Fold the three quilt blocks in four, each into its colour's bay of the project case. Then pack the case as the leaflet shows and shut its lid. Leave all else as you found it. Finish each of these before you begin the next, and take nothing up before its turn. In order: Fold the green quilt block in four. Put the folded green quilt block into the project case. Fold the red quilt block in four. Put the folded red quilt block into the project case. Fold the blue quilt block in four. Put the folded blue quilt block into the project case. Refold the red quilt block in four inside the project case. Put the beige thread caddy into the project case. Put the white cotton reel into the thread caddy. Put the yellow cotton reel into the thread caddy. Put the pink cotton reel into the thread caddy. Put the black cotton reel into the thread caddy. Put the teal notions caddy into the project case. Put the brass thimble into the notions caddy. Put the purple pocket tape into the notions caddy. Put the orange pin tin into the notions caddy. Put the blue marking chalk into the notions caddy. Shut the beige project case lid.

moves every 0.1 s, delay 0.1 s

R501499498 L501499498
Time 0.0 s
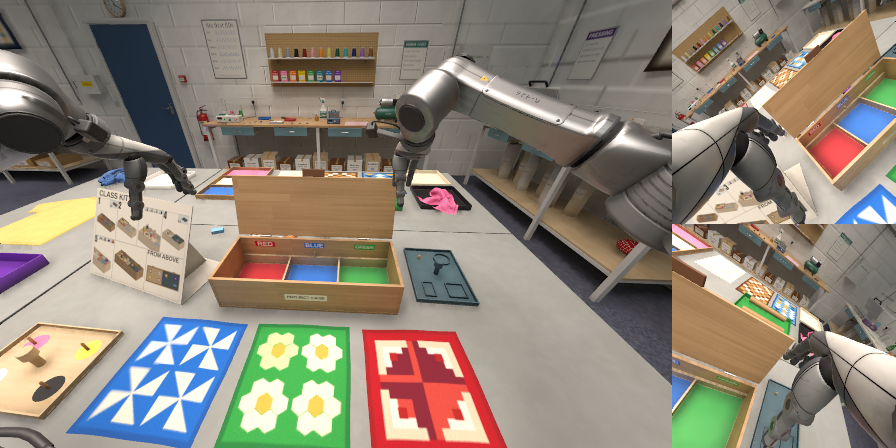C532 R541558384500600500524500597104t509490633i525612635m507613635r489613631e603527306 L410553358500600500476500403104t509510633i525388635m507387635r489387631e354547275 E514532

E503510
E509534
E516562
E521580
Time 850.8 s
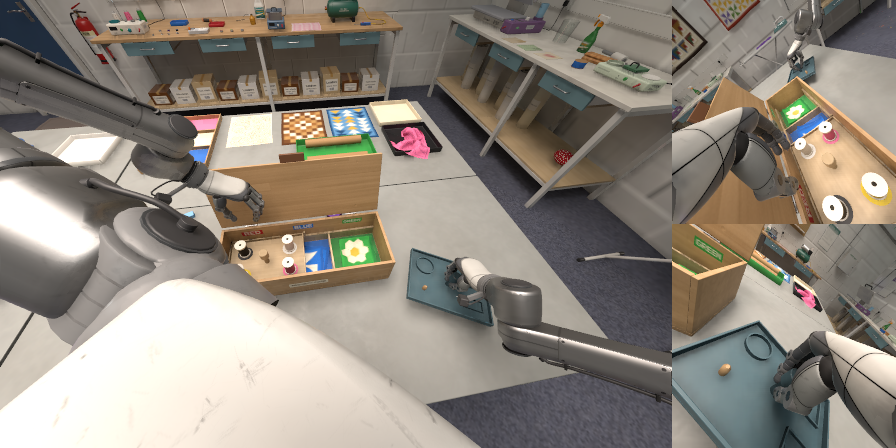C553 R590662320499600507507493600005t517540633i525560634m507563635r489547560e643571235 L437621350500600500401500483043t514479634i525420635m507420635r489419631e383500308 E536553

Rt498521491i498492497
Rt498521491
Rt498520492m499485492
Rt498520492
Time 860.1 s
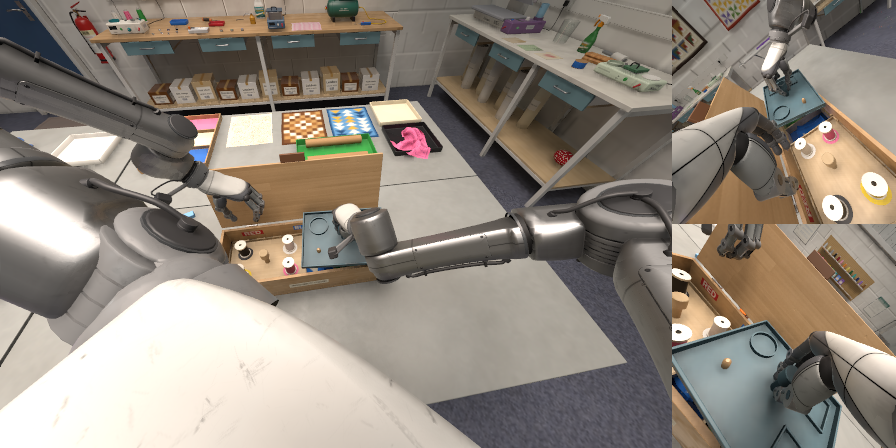C553 R508634345506599514460489591004t517541633i527564636m506556633r489547561e597556291 L437621349500600500401500483043t514479634i525420635m507420635r489419631e384499308 E536553

R500500501499495502500t497513496i496486495m500501501
R500500501499495502500t497514495i496484494
R500499501499495502500t497514495
R501499501499496502500t497512496i496487496
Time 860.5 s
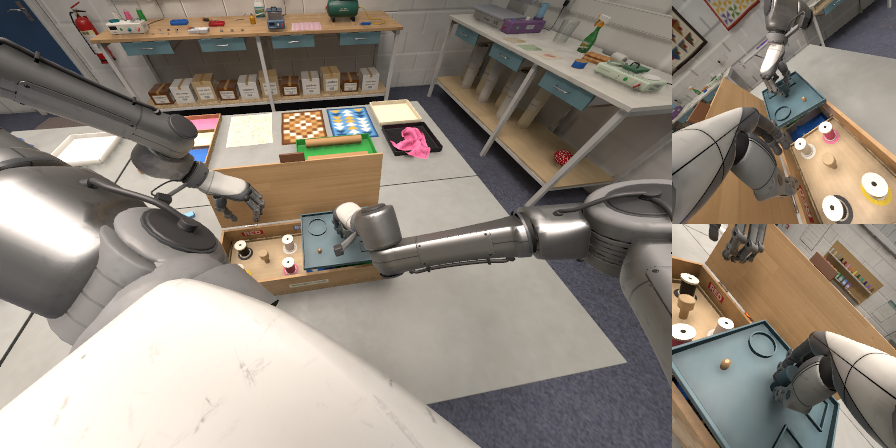C553 R508635346502599513455490589003t517541633i527564636m506556634r489547560e598556291 L437621349500600500401500483043t514479634i525420635m507420635r489419631e384499308 E536553

R501499501499496502500t497511496m501502501
R501499500499496502500t497510497
R500499500500496502500t496508497i498488495m501503501
R500499500500497502500t496507498i498488496
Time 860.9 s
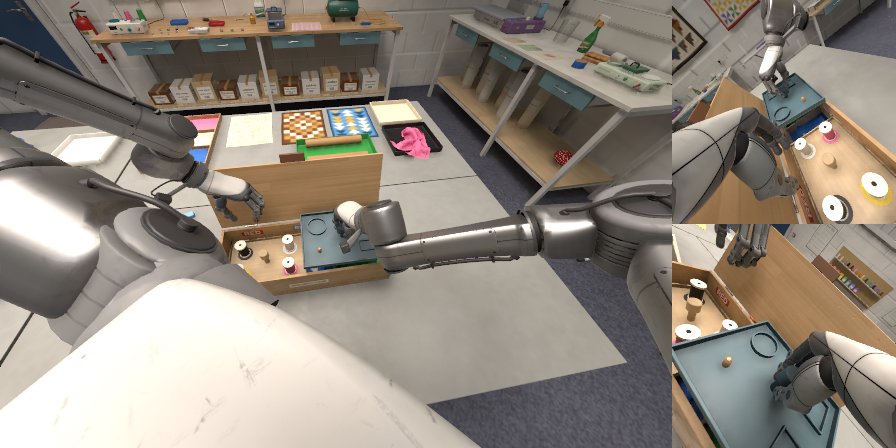C553 R508635347499599511450490586004t517541633i526565636m506556634r489547560e600556290 L437621349500600500401500483043t514479634i525420635m507420635r489419631e384499308 E536553

R500499499t496506498i498489497
Rt496506498i497490497
Rt496506498
Rt496505498m500503501
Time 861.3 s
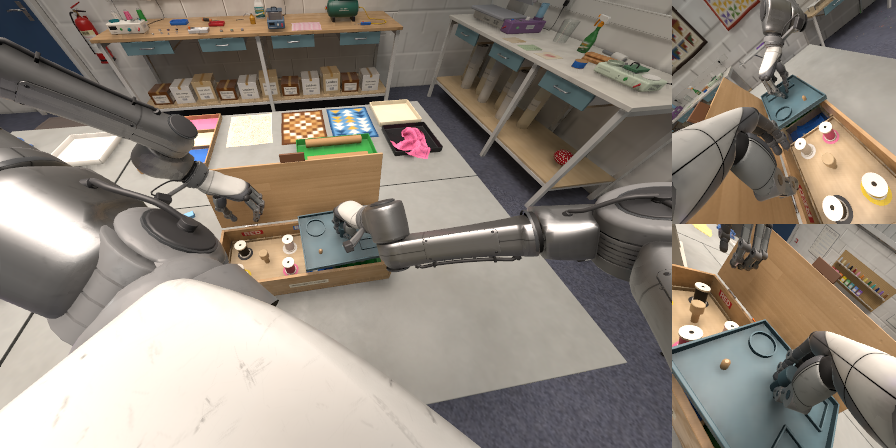C553 R507635347497599511447489584004t517540633i527564636m507557634r489547560e600556290 L437621349500600500401500483043t514479634i525420635m507420635r489419631e384499308 E536553

Rt496505499i498491497
R500498497499500499500t496505499
R500498496497501499500t496506498
R500498495496501498500t497505498
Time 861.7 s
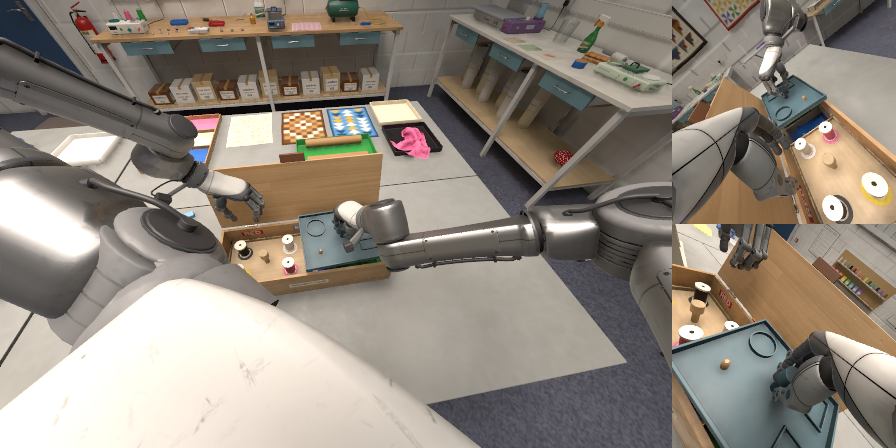C553 R507635347498599510447490584005t517539634i527564636m506557634r489547560e600556290 L437621349500600500401500483043t514479634i525420635m507420635r489419631e384499308 E536553

R500498495496501498500t497504498i497492497
R500498496495501498500t497504498r500500501
R500498496495501498500t497506498i497491497
R500498497496501498500t497510497i497488496
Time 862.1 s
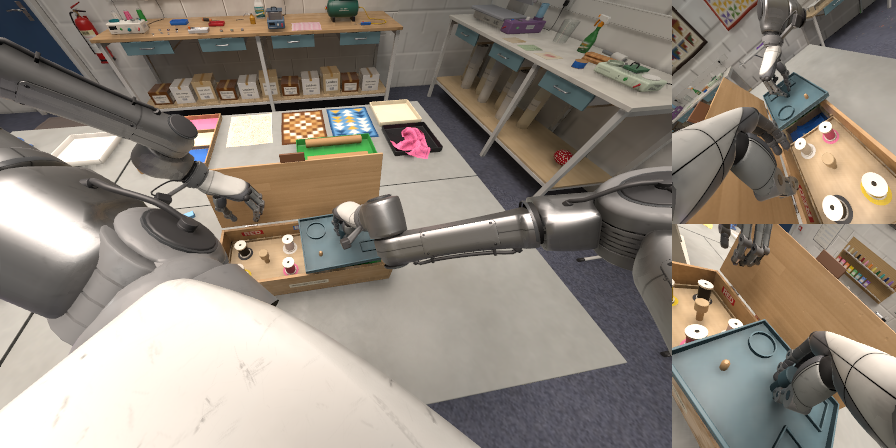C553 R507636345500600503449497586005t517539633i526564636m506557634r489547560e598551292 L437621349500600500401500483043t514479634i525420635m507420635r489419631e384499308 E536553

R500498497496502498500t498514495i497486495m500500501
R500498498495502498500t498514495r500500499e488484506
R500498499495501498500t497513495i497487495
R500499500495500499500t497511496m501501500
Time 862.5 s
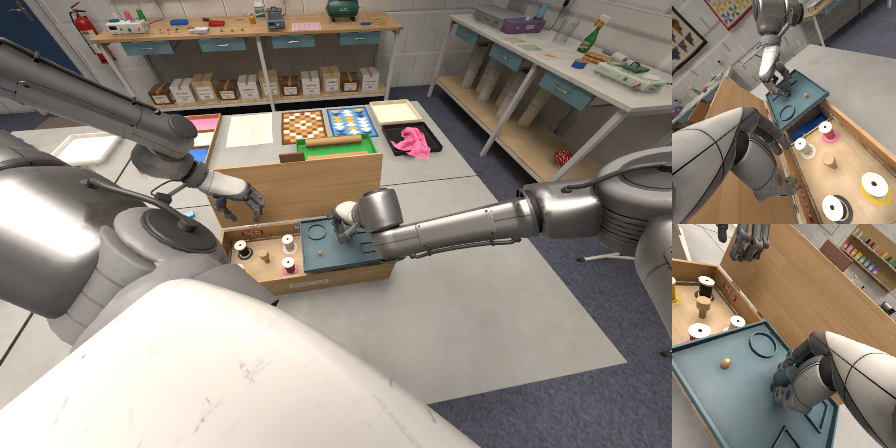C553 R507635344503600496451505587004t517540633i526564636m506557634r489547561e594545293 L437621349500600500401500483043t514479634i525420635m507420635r489419631e384499308 E536553

R500500500495500499500t497510497i497488496m501502501
R500503500495500499500t497510497
R500505500496500499500t497510497m500503501
R500507500497500499500t496509497i497488496
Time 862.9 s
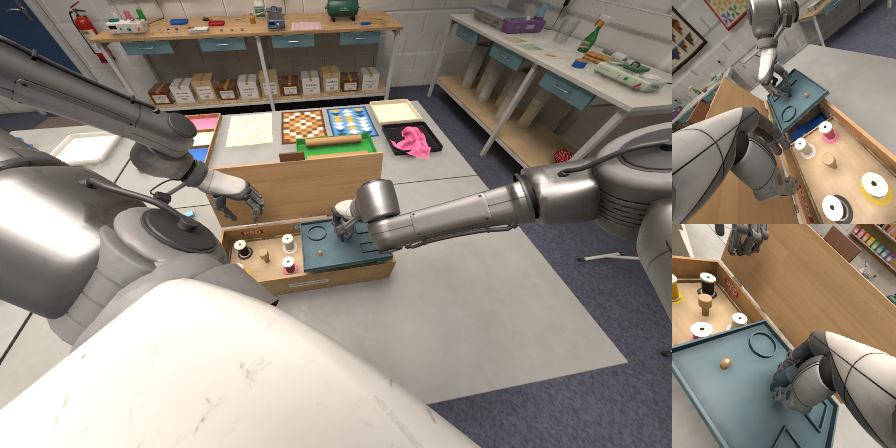C553 R507636345505599488451512586004t517540633i526564636m507557634r489547560e590540295 L437620349500600500401500483043t514479634i525420635m507420635r489419631e384499307 E536553

R500507499t496507497i497489496
R500507499t496507497
R500506499t496507497
R500504500t496511497i497486495m501502501
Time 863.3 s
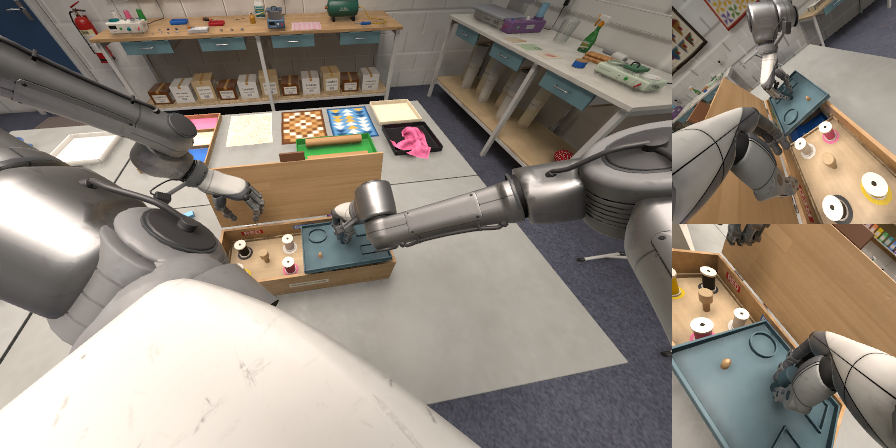C553 R508640345506599486451515586005t517540633i526564636m506557634r489547560e588542296 L438620349500600500401500483043t514479634i525420635m507420635r489419631e384499307 E536553

R500502502t497514495i497485494m501500500
R499500506500501500500t497515495
R499499508t497513495i497486495m500501501e492497504
R500498507t496512496i497487495e492495503
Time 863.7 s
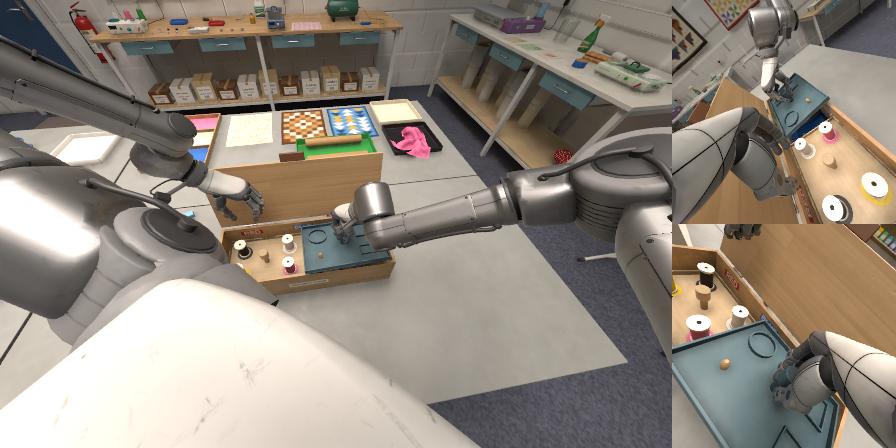C553 R507641347505599485451516586004t517540633i527563636m507557634r489547560e587543296 L437620349500600500401500483043t514479634i525420635m507420635r489419631e384499307 E536553

R500498505t496511496m500502501
Rt496511496
Rt496510497i497488496
Rt496510497
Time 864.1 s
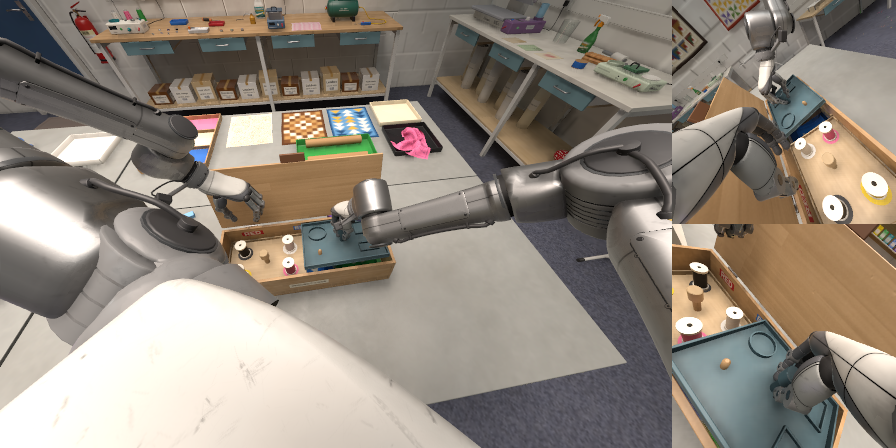C553 R507642349505599485452516586004t517540633i527564636m506557634r489547560e585543297 L438621349500600500401500483043t514479634i525420635m507420635r489419631e384499308 E536553

Rt496510497
R500499499501500500500t496509497i497489496
R500500498502500500500t496508497
R501500497503500501500t496507497i497490496
R501500496504500501500t496507498
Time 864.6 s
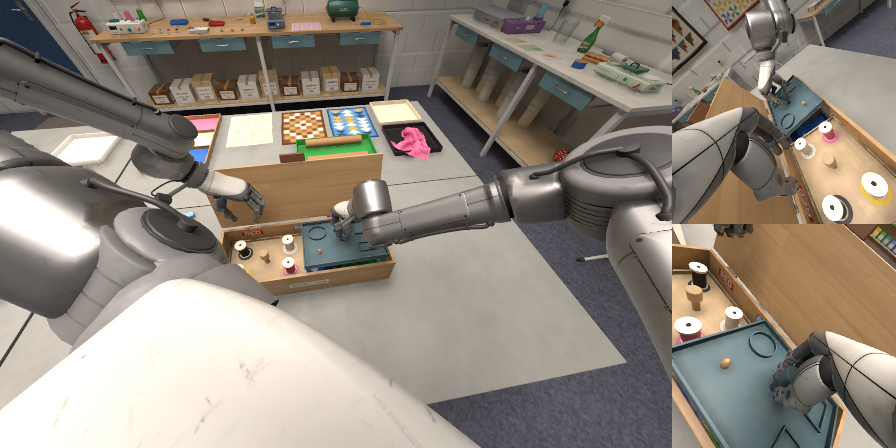C553 R507643349506599486452515586005t517540633i527564636m506558634r489547560e585544297 L437621349500600500401500483043t514479634i525420635m507420635r489419631e384499308 E536553

R501501496504501501500t496508497i497489496
R501503496504501500500t496512496i497486495m501501501
R501503496504500500500t496512496
R502503496504500501500t496511496i497487495
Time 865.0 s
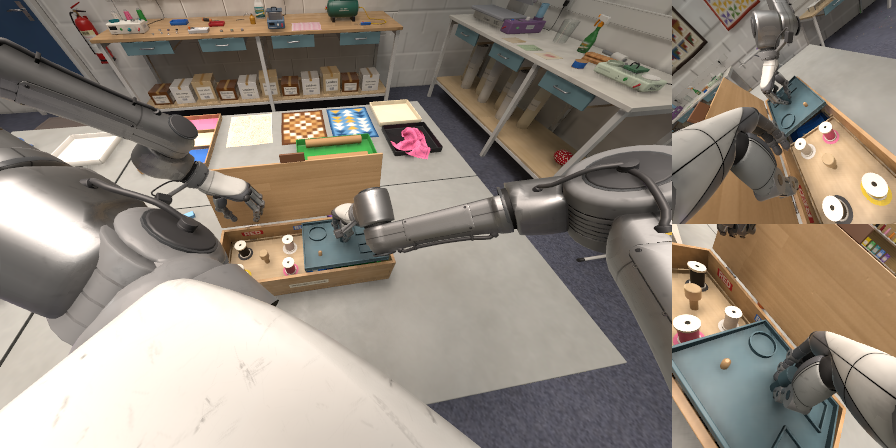C553 R507644349505600492452509588004t517540633i527564636m506557634r489547560e589549296 L437621349500600500401500483043t514479634i525420635m507420635r489419631e384499308 E536553

R502503496505500501500t496511497
R501503496505500501500t496510497i496488496
R501504496504500501500t496509497
R501505496504500501500t496507497i497489496m500501500
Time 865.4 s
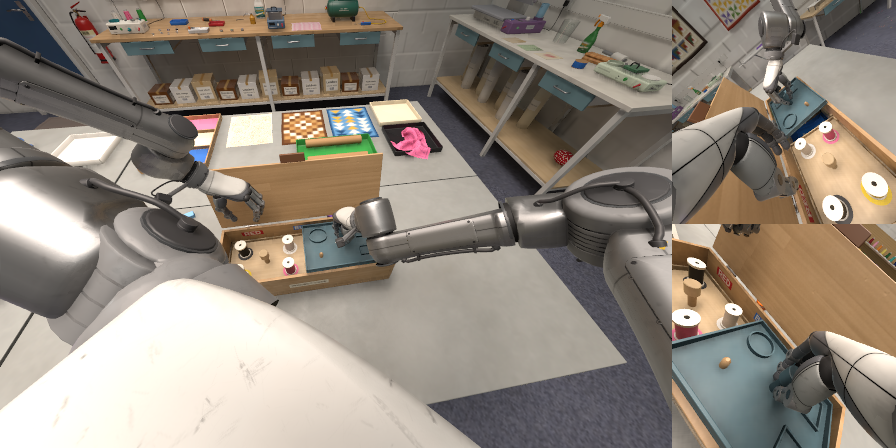C553 R508645348504600499453503588004t517541633i527564636m507558635r489547560e592555294 L437621349500600500401500483043t514479634i525420635m507420635r489419631e384499308 E536553

R502505497504501501500t496505498i498489497
R503505498t496506498i498490497m500501500
R503506498501500500500t496509497i497487496
R502506498t496511496i497486495m500499499
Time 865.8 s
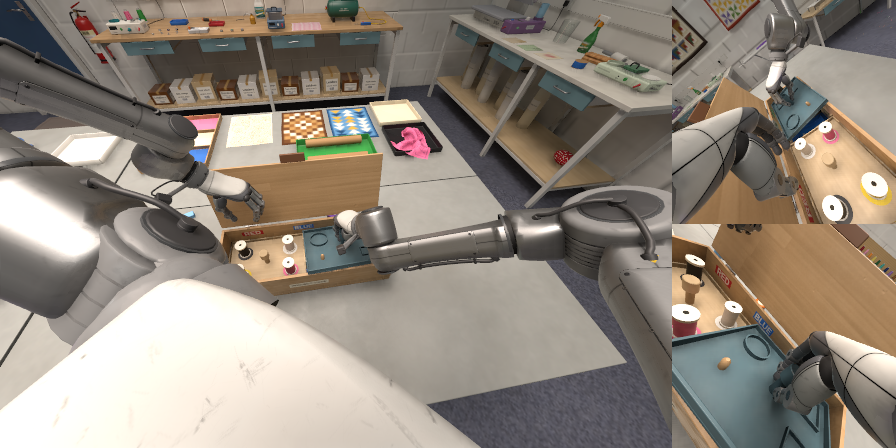C553 R508648348503600503453499588007t517539634i527564636m507559635r489547560e594560292 L437621349500600500401500483043t514479634i525420635m507420635r489419631e384499308 E536553

R502506498t497512496m500497499
R503507498t497513496m500496498
R503507499t497515495i496487495m500495498e500505499
R503505499t497514495m500494497
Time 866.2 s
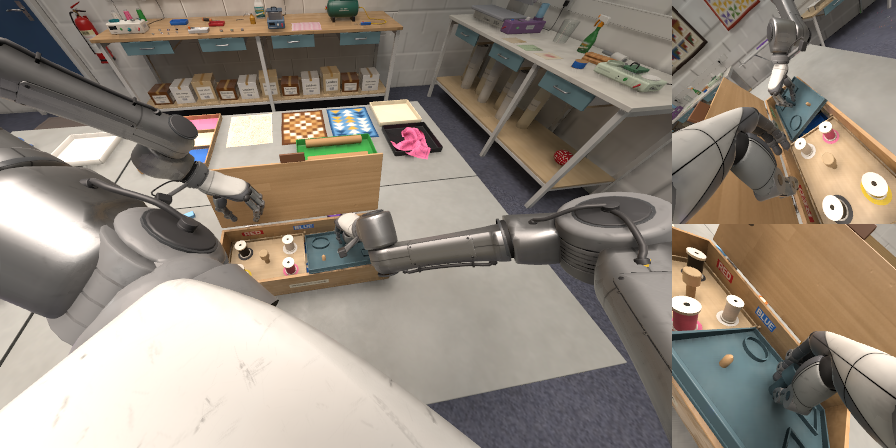C553 R509651348503600503453499588007t517539633i527563636m507561636r489547560e595563291 L438621349500600500401500483043t514479634i525420635m507420635r489419631e384499308 E536553

R503503499t497515495
R502502499t497516495i496486495m500492497
Rt497518493i496485494m500492496
Rt498519493
Rt498519493
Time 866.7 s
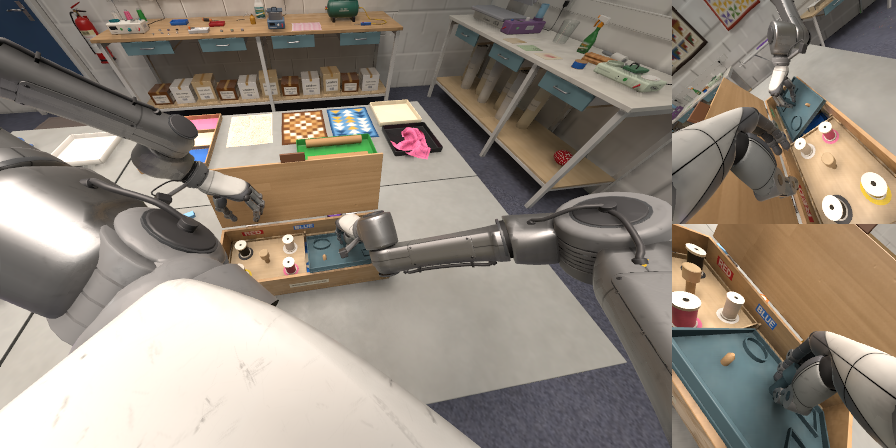C553 R510652348503600502453499588007t517539633i526563635m507561635r489547560e594562292 L438621350500600500401500483043t514479634i525420635m507420635r489419631e384499308 E536553

Rt498521492i496483494m499491496
R501501499t498523492m499490496
R501501500t498523491
R501500501t498522491
R500500502t498521492i497484494m500491496
R499499502t497520493m500492496
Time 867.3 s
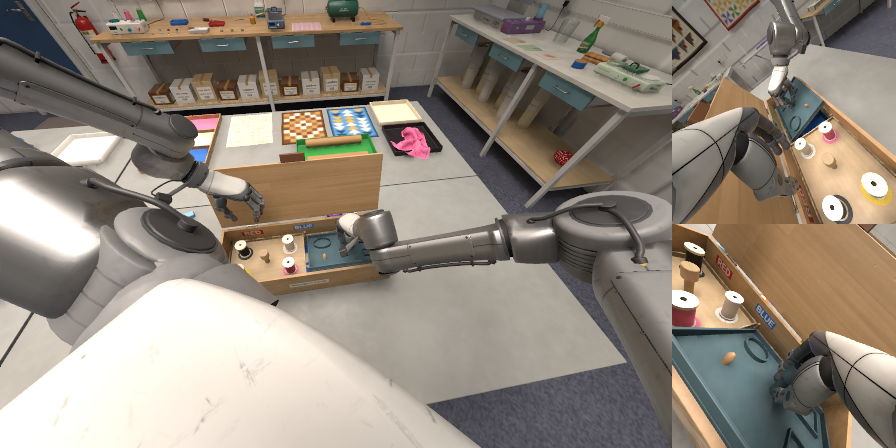C553 R510652349504600502453500588007t517539633i526564636m507561636r489547560e594562292 L438621350500600500401500483043t514479634i525420635m507420635r489419631e384499308 E536553

R500497501t497518493
R500496500t497516494i497487495m500494497
Rt497515495i498489496m500495498
Rt496514495m500496498
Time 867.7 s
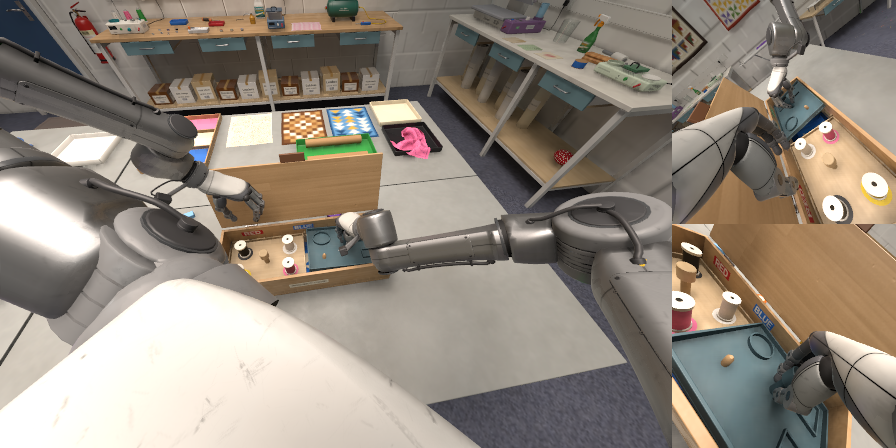C553 R510652350503600503453499588006t517538634i525561635m507560635r489547560e594563292 L437621349500600500401500483043t514479634i525420635m507420635r489419631e384499308 E536553

Rt496513495i498490496
Rt496512496m500497498
R500498499t496513496i498491497
Rt497515495m499496498
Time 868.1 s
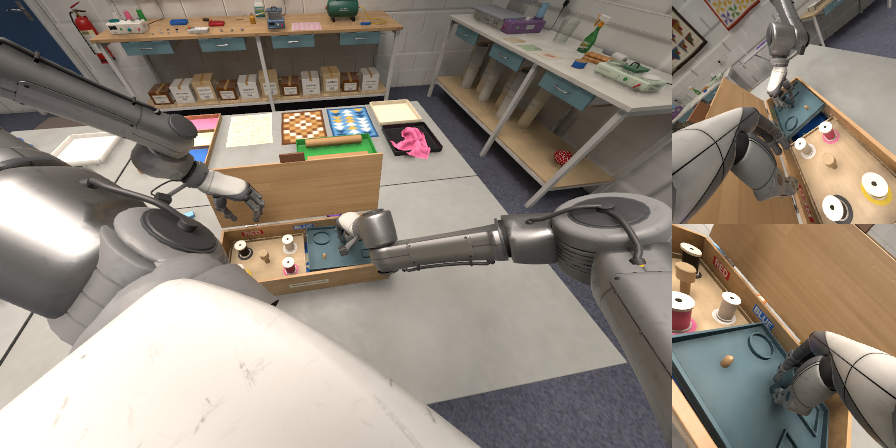C553 R510652350503600503453498588007t516538634i525561635m507560635r489547560e594563292 L437621349500600500401500483043t514479634i525420635m507420635r489419631e384499308 E536553

Rt497516494i498490496
R500498499t497516495
Rt496515495
Rt496515495
Rt496515495i498491497
Rt496515495
Rt496515495
R500499499501500500500t496514496i498492497m500497499
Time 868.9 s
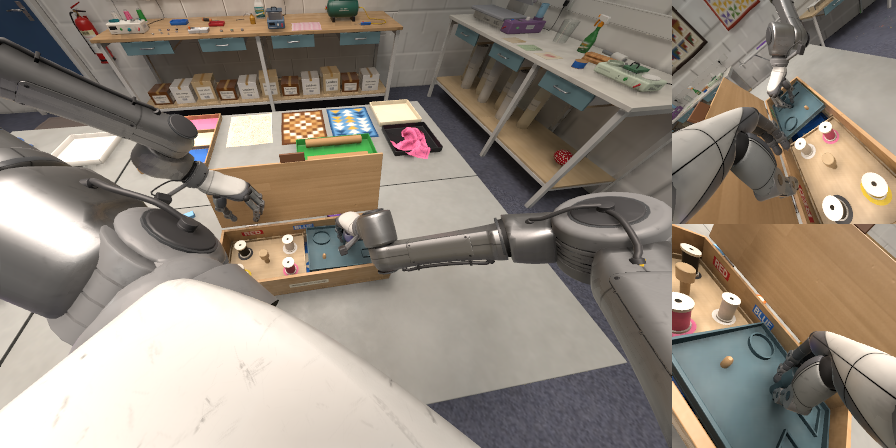C553 R509652350503600503453498588006t516538634i526561635m506560635r489547560e593563292 L437621349500600500401500483043t514479634i525420635m507420635r489419631e384499308 E536553

R500499498502500500500t496513496
R500499497503500499500t496512496
R500500496504500499500t496511496i498493497
R500501496505500499500t496510497
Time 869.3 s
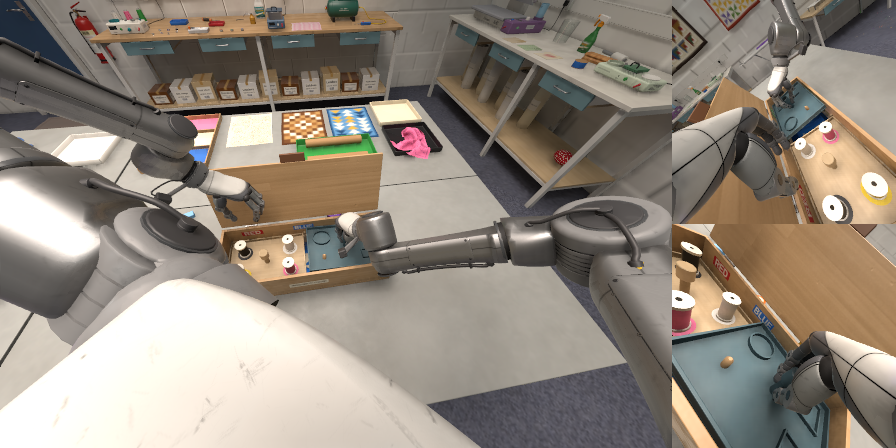C553 R509652350504600507453496588007t516538634i525561635m506560635r489547560e594564291 L437621349500600500401500483043t514479634i525420635m507420635r489419631e384499308 E536553

R500502496505500499500t496510497i499494498m500498499
R500502497505500499500t496511496
R500502497504500500500t496512496i499493498m500497499
R500503497504500499500t496511496
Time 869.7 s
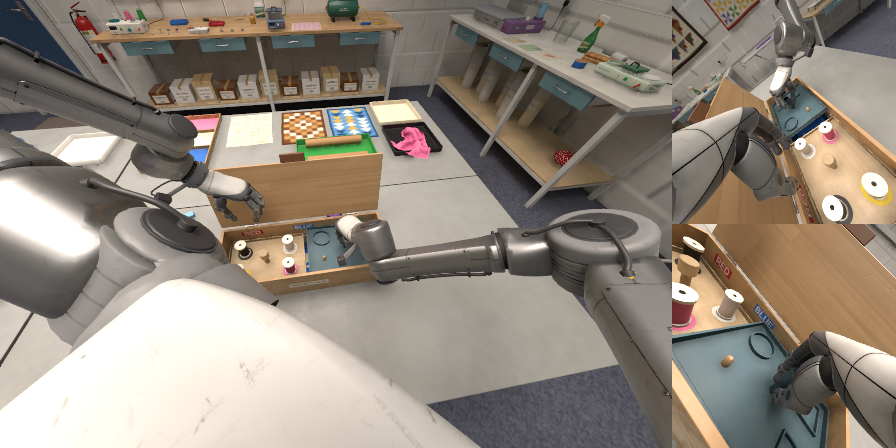C553 R509653349505599514453490588007t516538634i526561635m507560636r489547560e595569290 L437621349500600500401500483043t514479634i525420635m507420635r489419631e384499308 E536553

R500503497504499499500t496511496m500497498
R499505496504499500500t496510496
R500505497504500500500t496510497
R501506498t496512496i498492497
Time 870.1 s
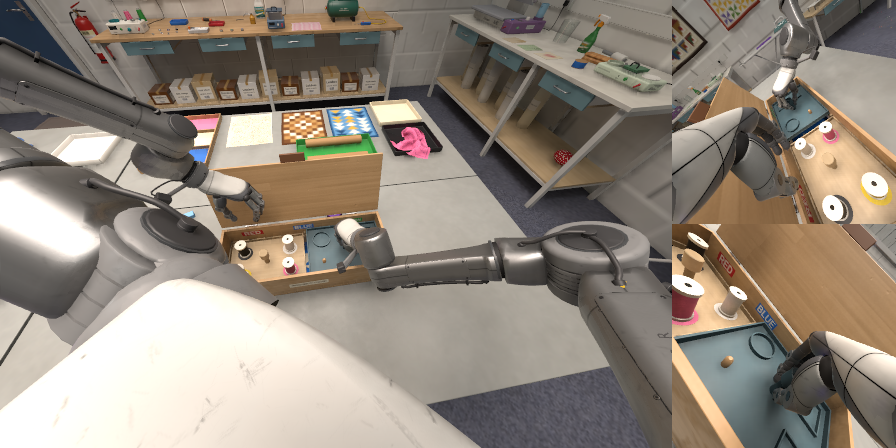C553 R509655349505598519452486587007t516538634i526561635m507560635r489547560e596573288 L437621349500600500401500483043t514479634i525420635m507420635r489419631e384499308 E536553

R500506498501500500500t496516495i498491496m500495498
R500505498t496516494e497504500
R500505498501500500500t496516495e497503500
R500504499t496515495
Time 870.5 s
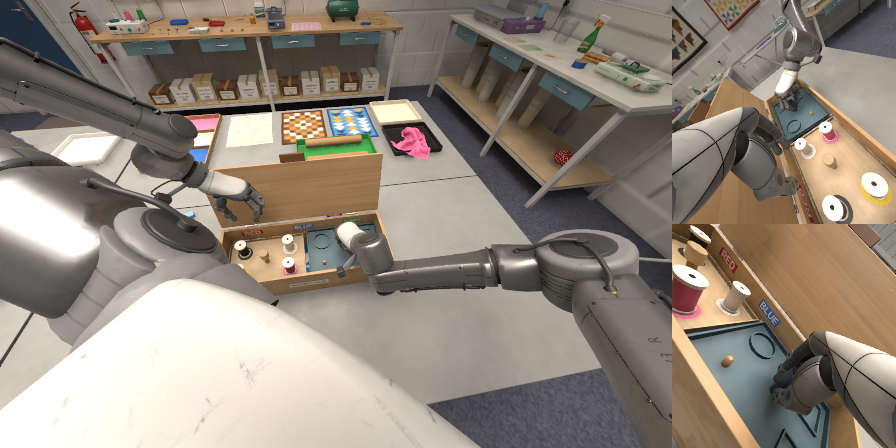C553 R509658349506598521452485586006t517538634i525561635m507560635r489547560e595577287 L437621349500600500401500483043t514479634i525420635m507420635r489419631e384499308 E536553

R500503499t496515495
Rt496515495
Rt496514495i498491497
Rt496514495
Rt496514495
Rt496512496i498493497m500496498
Rt498505499i499497499m500498499
Rt500499500i501500500m500501500
Ri500501500
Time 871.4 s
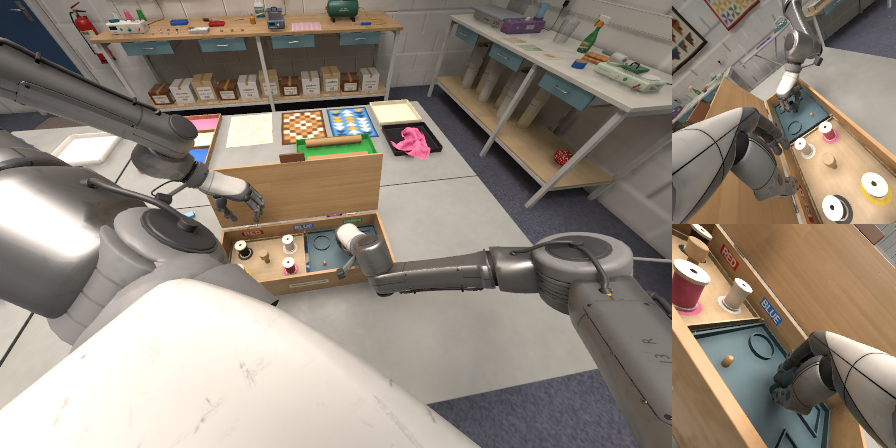C553 R509660349506598521452484586009t516537634i526562636m507562636r489547560e595578287 L437621349500600500401500483043t514479634i525420635m507420635r489419631e384499308 E536553

Rm500501500
Rt500499500i499501500
Rt500498500i500502500m500502500
Rt499494500i500507500m500508500r500499502
Rt499491500i500511499m500512499r500499505
R500500498t498489500i500511500m500512500r500499506
Rt498489500i500511500m500511500r500499506
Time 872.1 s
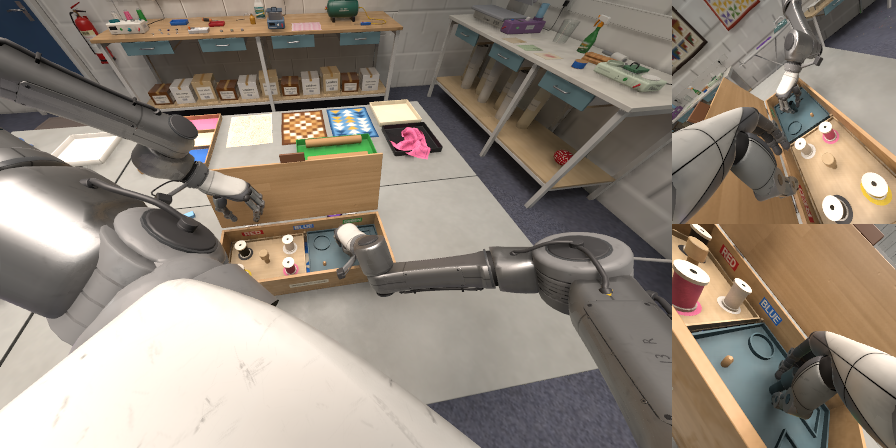C553 R509660349506598521452484586023t515531634i525570635m507570635r489546563e595578287 L437621349500600500401500483043t514479634i525420635m507420635r489419631e384499308 E536553

Rt499492500i500508500m500508500r500499505
Rt499496500r500498504
hold
hold
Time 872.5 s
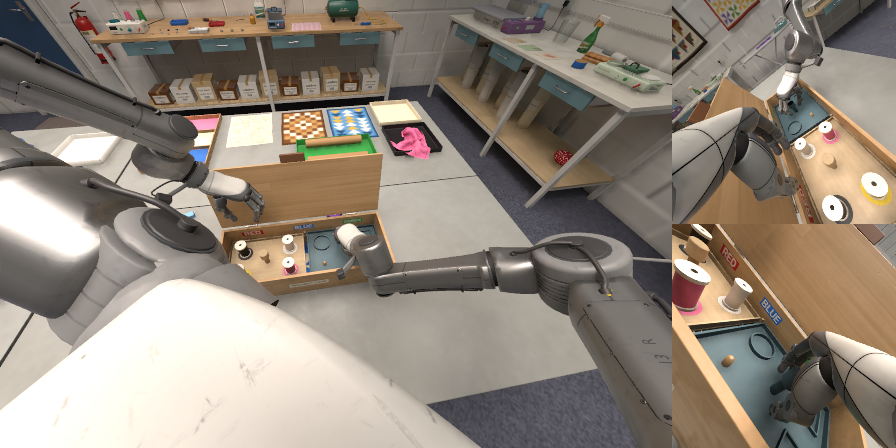C553 R509660349506598521452484586045t514520634i525581635m507581635r489544570e595579286 L437621349500600500401500483043t514479634i525420635m507420635r489419631e384499308 E536553

Rr500500501
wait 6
R501491499
R501482499
R500474498
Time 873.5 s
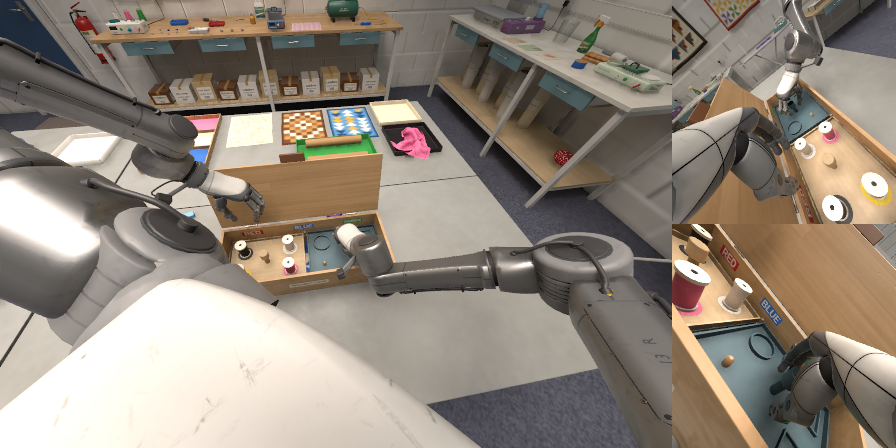C553 R509659349506598521452484586046t513520634i525582635m507582635r489543571e595578287 L437621349500600500401500483043t514479634i525420635m507420635r489419631e384499308 E536553

R499470498e503475507
R501469498499500500500e503472507
R502470498498501501500e504475505
R506471496498502502500e509477501
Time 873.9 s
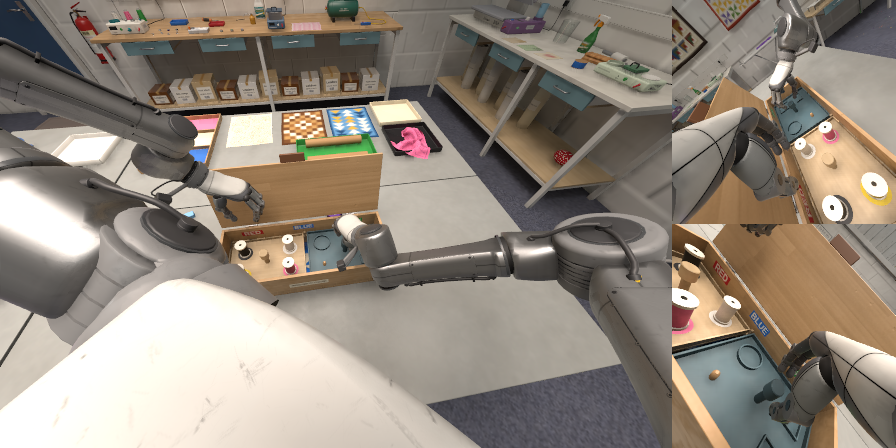C553 R509647348506598521452484586046t513520634i525582635m507582635r489543571e597568289 L437621349500600500401500483043t514479634i525420635m507420635r489419631e384499308 E536553

R511472493498502503500e513477498
R515472490498502503500e517476495
R517474489498502502500
R516479490498502502500
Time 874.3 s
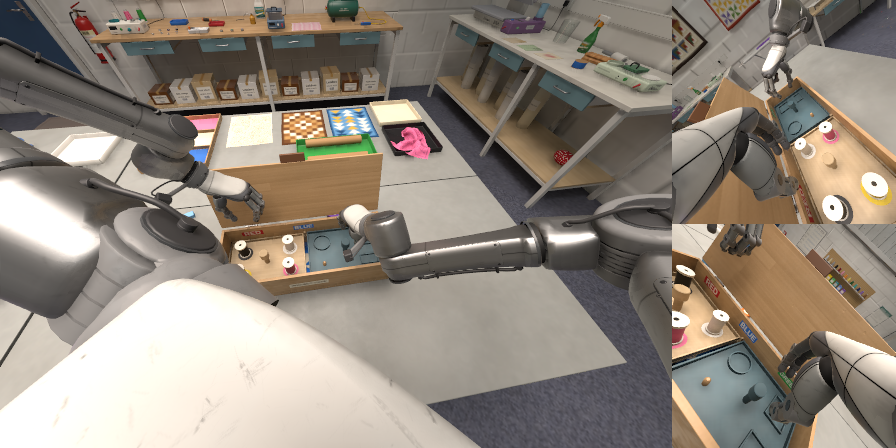C553 R513635346502598518455485588046t513520634i525582635m507582635r489543571e603558288 L437621349500600500401500483043t514479634i525420635m507420635r489419631e384499308 E536553

R513485492498501502500
R507492495
R503497498
hold
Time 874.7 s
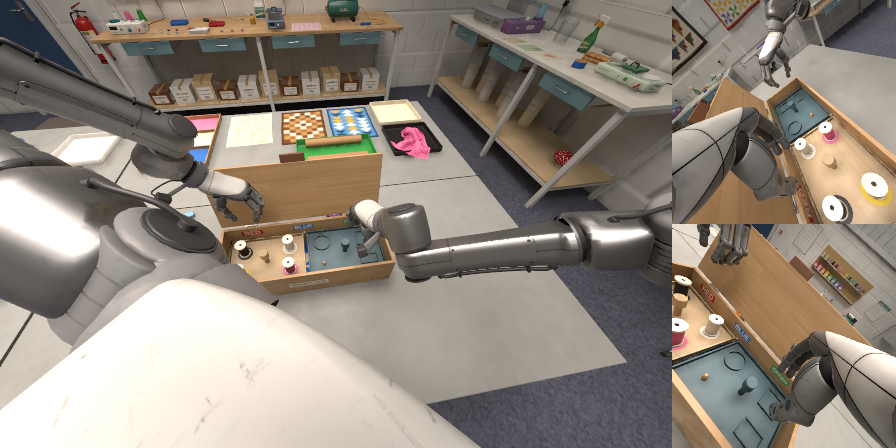C553 R518629343500599516457486589046t513520634i525582635m507582635r489543571e609553285 L437621350500600500401500483043t514479634i525420635m507420635r489419631e383499308 E536553

hold
R500499498
hold
hold
R500500498
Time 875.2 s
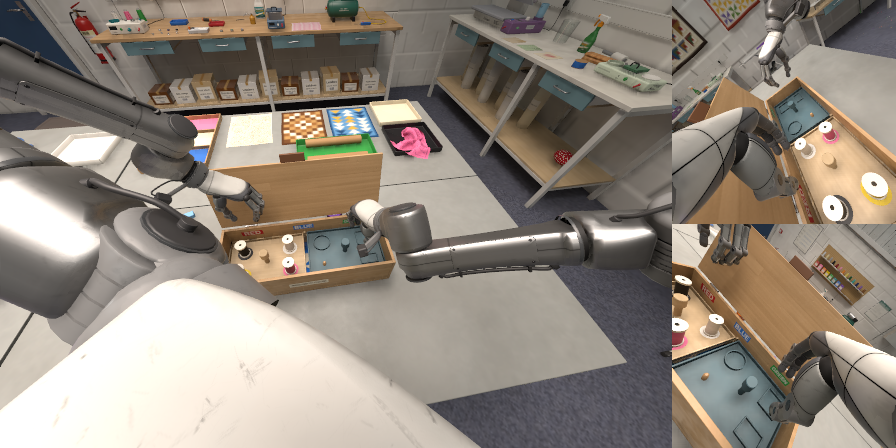C553 R519629343500599515457486589046t513520634i525582635m507582635r489543571e609553285 L437621350500600500401500483043t514479634i525420635m507420635r489419631e384499308 E536553

hold
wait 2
R501498499
R505497501501501501500
R513495506501502503500e509497494
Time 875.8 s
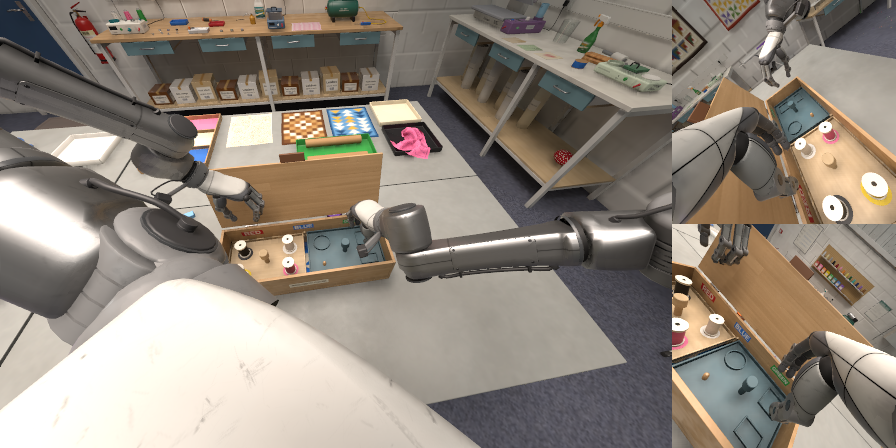C553 R519629343500599515457486589046t513520634i525582635m507582635r489543571e609553284 L437621350500600500401500483043t514479634i525420635m507420635r489419631e384499308 E536553

R522493510502503505500e515498489
R532490514504505506500e523500482
R542488516505506507500e528502476
R554487517505506508500e533501469
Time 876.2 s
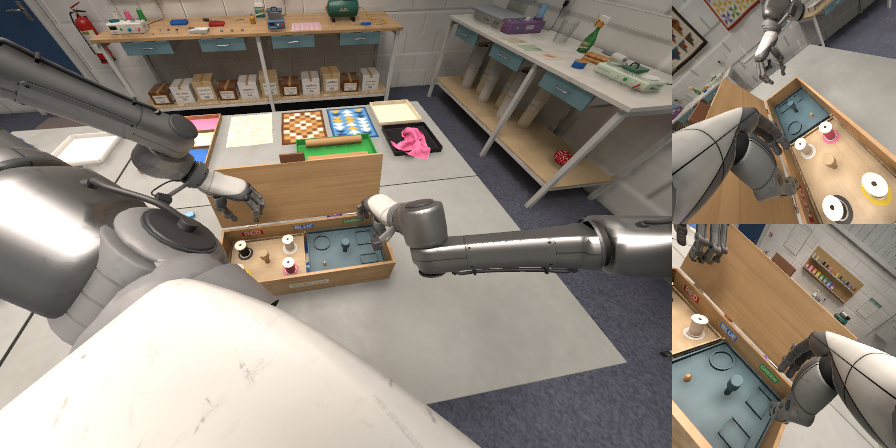C553 R527626348495598519462481591046t513520634i525582635m507582635r489543571e616552279 L437621349500600500401500483043t514479634i525420635m507420635r489419631e384499308 E536553

R564486515506506508500e536499463
R574486510507507508500e539500454
R583487502506507507500e538501448
R592488494505506505500e537497441
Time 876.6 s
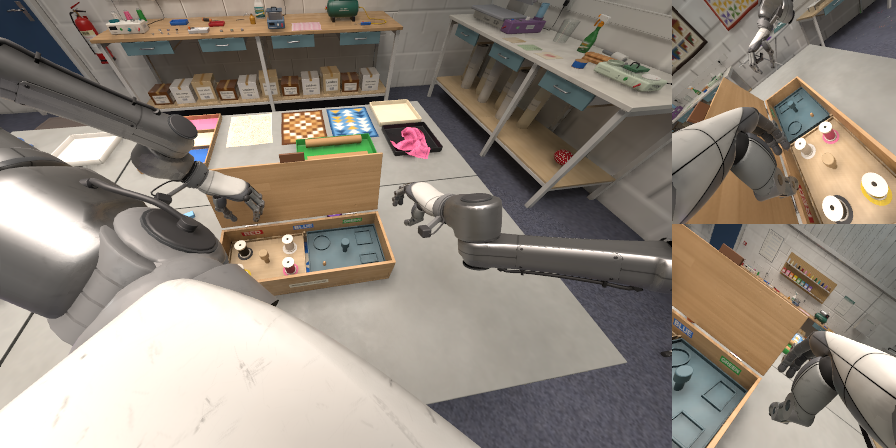C553 R553620355486595528474469592046t513520634i525582635m507582635r489543571e632552263 L437621349500600500401500483043t514479634i525420635m507420635r489419631e383499308 E536553

R597490483504506504500e533497437
R600493471503506502500e529494431
R602496458501506500500e523490429
R599499446498505498500 Le501501503
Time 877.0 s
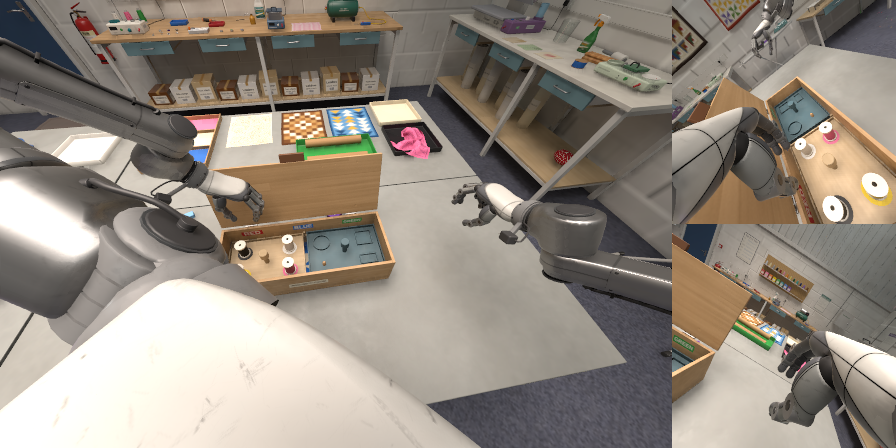C553 R594616349484592535484463591046t513520634i525582635m507582635r489543571e646550236 L437621350500600500401500483043t514479634i525420635m507420635r489419631e383499308 E536553

R595501436495505497500
R589502428492506497500
R582500421491506497500e498481436
R571502418489506497500e494485440
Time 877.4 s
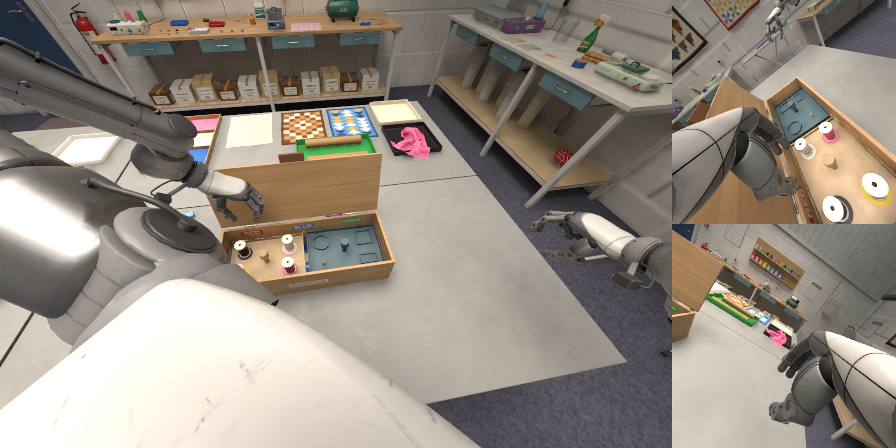C553 R635616323491595530490469594046t513520634i525582635m507582635r489543571e651543205 L437621350500600500401500483043t514479634i525420635m507420635r489419631e383499308 E536553

R563502416487506497500e490480446
R554500420487506497500e488478454
R542498427488506498500e487481461
R533497435489505498500e488484470
